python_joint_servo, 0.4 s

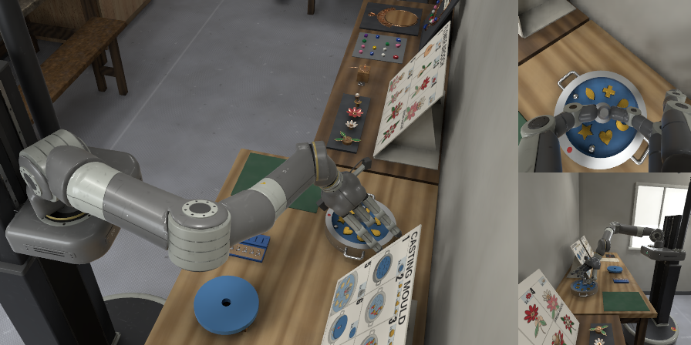R joints 28 81 74 104 79 -58 -23, 692 284 65, 49 30 -82, 60 -80 7, 16, tips 0 -22 158, 30 109 169, 0 17 160, -30 108 169. Torso joints 780. Camera 658 -706 1122, -17 70 -69, 97 23 -1
arm.servo_j([0.494, 1.420, 1.287, 1.823, 1.383, -1.006, -0.405])
arm.gripper.move(0.016)
arm.move_thumb(0.000, -0.022, 0.158)
arm.move_index(0.030, 0.109, 0.169)
arm.move_middle(0.000, 0.017, 0.160)
arm.move_ring(-0.030, 0.108, 0.169)
torso.move(0.780)

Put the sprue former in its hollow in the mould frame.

arm.servo_j([0.493, 1.433, 1.271, 1.818, 1.356, -0.994, -0.397])
arm.gripper.move(0.001)
arm.move_thumb(0.000, -0.021, 0.157)
arm.move_index(0.030, 0.115, 0.165)
arm.move_middle(0.000, 0.014, 0.158)
